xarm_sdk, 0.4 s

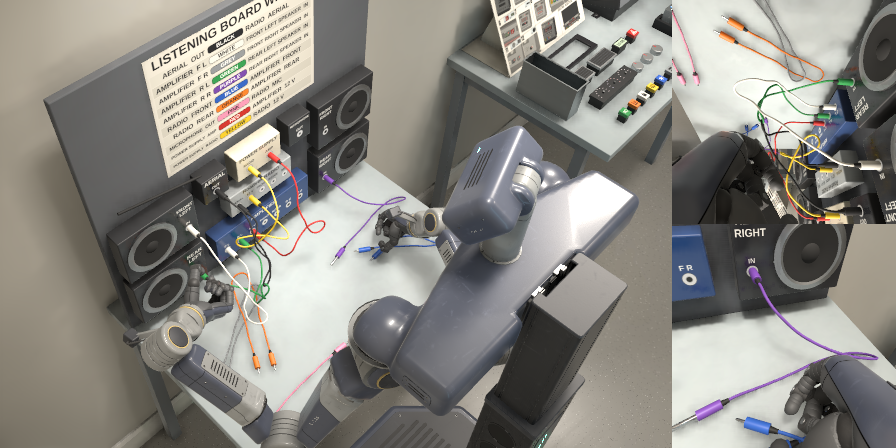R 428 -187 55, 24 45 -86, 79 -60 -9, 12, tips 17 28 106, 18 66 107, 6 43 74, -10 41 66, -22 39 60. L 490 272 329, 67 -73 12, 21 35 91, 12, tips 18 -28 106, 18 -67 108, 7 -44 74, -10 -40 66, -21 -39 59. Base. Camera -272 718 1571, 42 -45 -79, -71 -70 2
right.set_servo_cartesian([428.0, -186.5, 54.7, -173.7, -30.4, 49.6])
right.set_gripper_position(107)
right.move_thumb(17.2, 27.6, 106.3)
right.move_index(17.5, 66.2, 107.3)
right.move_middle(6.4, 43.2, 74.4)
right.move_ring(-9.7, 40.6, 66.1)
right.move_little(-21.7, 39.3, 59.5)
left.set_servo_cartesian([490.4, 272.4, 329.2, 82.2, 22.7, 39.3])
left.set_gripper_position(110)
left.move_thumb(17.7, -27.7, 106.1)
left.move_index(17.7, -66.7, 107.9)
left.move_middle(6.6, -43.6, 74.1)
left.move_ring(-9.6, -39.9, 65.7)
left.move_little(-21.2, -38.8, 59.3)
base.move(0.0, 0.0, 0.0)

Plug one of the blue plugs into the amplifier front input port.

right.set_servo_cartesian([446.2, -178.5, 30.0, -174.4, -27.1, 50.5])
right.set_gripper_position(108)
right.move_thumb(17.1, 27.0, 106.5)
right.move_index(17.5, 66.1, 107.3)
right.move_middle(6.4, 43.9, 73.7)
right.move_ring(-9.7, 40.7, 66.2)
right.move_little(-21.4, 39.5, 59.0)
left.set_servo_cartesian([490.3, 272.4, 329.2, 82.3, 22.7, 39.3])
left.set_gripper_position(107)
left.move_thumb(17.6, -28.1, 106.0)
left.move_index(18.0, -66.8, 107.1)
left.move_middle(6.7, -43.6, 74.2)
left.move_ring(-9.6, -39.8, 65.6)
left.move_little(-21.0, -38.7, 59.3)
